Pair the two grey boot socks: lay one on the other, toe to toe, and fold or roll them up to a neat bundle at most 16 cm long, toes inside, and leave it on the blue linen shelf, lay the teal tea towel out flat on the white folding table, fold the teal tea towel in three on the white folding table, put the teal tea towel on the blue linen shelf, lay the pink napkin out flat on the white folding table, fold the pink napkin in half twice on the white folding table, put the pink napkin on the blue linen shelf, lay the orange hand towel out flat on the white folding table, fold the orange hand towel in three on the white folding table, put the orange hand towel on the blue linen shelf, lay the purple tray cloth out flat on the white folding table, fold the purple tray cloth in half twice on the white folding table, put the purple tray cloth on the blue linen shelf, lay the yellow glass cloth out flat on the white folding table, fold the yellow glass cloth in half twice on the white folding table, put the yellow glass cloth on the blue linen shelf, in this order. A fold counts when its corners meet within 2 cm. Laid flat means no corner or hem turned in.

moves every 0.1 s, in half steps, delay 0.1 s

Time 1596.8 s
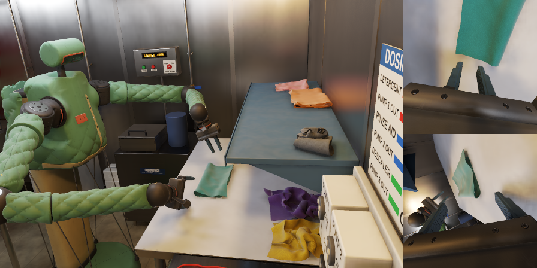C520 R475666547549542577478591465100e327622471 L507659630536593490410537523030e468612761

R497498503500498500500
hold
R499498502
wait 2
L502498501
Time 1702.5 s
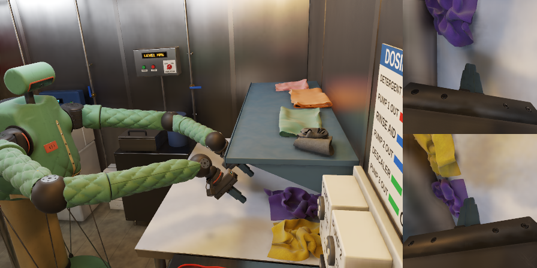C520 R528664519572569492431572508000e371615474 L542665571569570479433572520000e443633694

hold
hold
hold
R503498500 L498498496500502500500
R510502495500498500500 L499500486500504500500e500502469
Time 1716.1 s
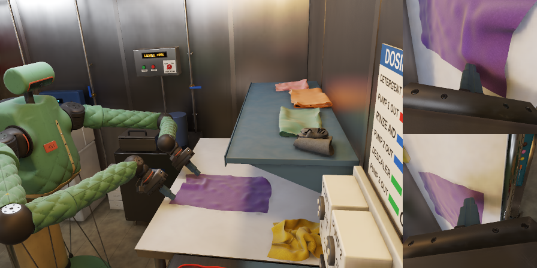C520 R457676555570571492429570507000e347629456 L483676606567571477433570523000e427649743

R496446499502502501500e506474502 L491448498
R498444499 L487444497500498503500
R500446497502500501500 L484444497
R498458499502500501500 L484456497
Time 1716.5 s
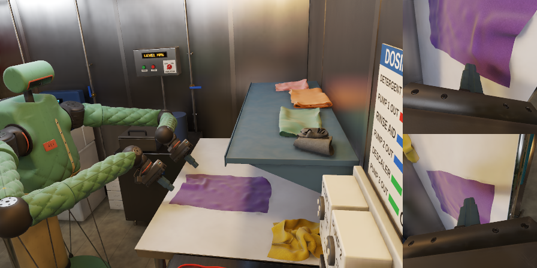C520 R457665555569572492429570508000e347623456 L481665606566572477432570523000e429643742

R498466499 L488464495
R497482500 L493480496
hold
L497498500
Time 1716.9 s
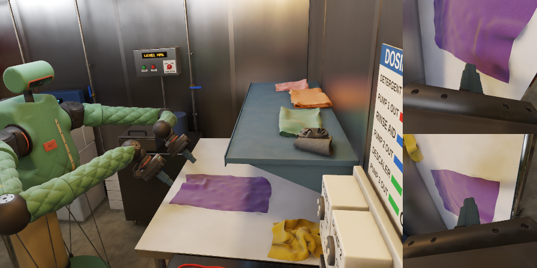C520 R457660554569572492428569509000e347620455 L479660605566572478432570523000e430641741

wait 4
R497498497 L498498499
hold
hold
R499496502
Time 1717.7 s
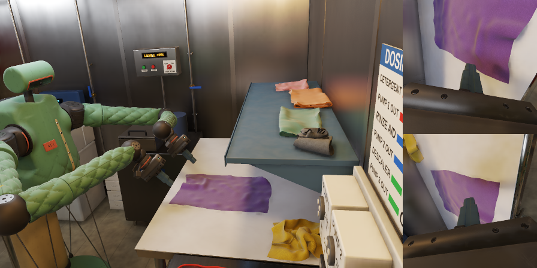C520 R456660554569572492429569509000e346620455 L479660605566572478432569523000e430641740

hold
R502498501
R508498499 L503498500
R523498498500498500500 L513498498500502500500
R540500500500496500500 L523500498500504500500
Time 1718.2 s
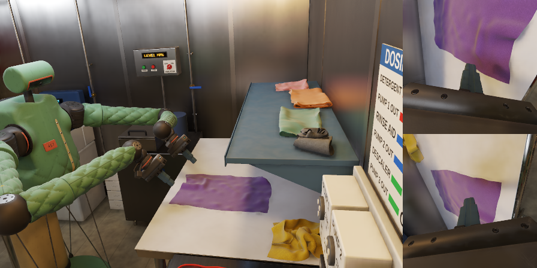C520 R458660554569572492429569509000e347620455 L480660604566572477432570523000e430641740

R557502498500496500500e532502522 L531502498500506500500
R570504494500496500500 L534502497498506499500
R580506492498494499500 L538504496498506499500
R584508490500492497500 L541506495500508497500
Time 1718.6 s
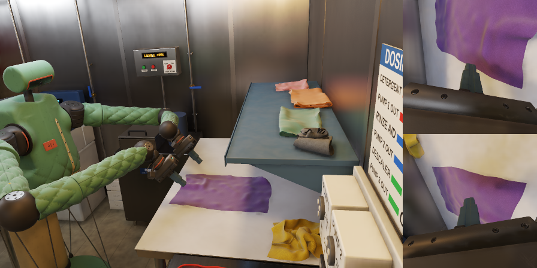C520 R472661553569572494428569506000e352620459 L487661604565572474433570525000e430641740

R588508489500492497500e539508528 L548506493500508497500
R591510488500492497500 L548506493500508500500e509504487
R587508493498492499500 L548508493500508500500
R586504497500492500500 L548504493500508497500
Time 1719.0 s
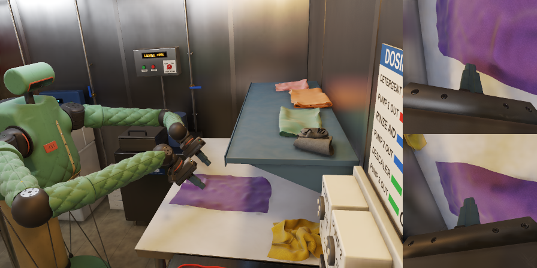C520 R492664550570572498429570502000e360621464 L498663602563572471435570529000e431642739

R581506501501492498500 L544508495498506499500
R581506501500492497500 L545506494498506499500
R584506500500490497500 L546506492500506500500
R594506504500490500500e559506563 L550508490500506500500
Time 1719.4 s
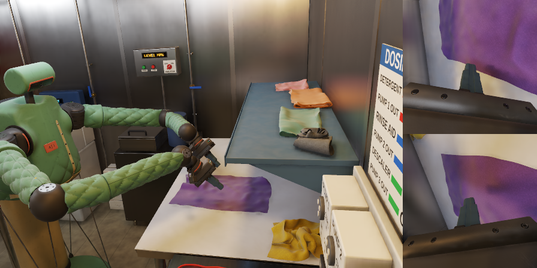C520 R510666551570571502429570497000e369622472 L508666601562571467437570532000e432642737

R601508505500488500500 L553512490498506499500
R601510508500488497500 L553516490498506499500
R594514507500488497500 L553518490500506500500
R587514506501488498500 L555516491501506498500
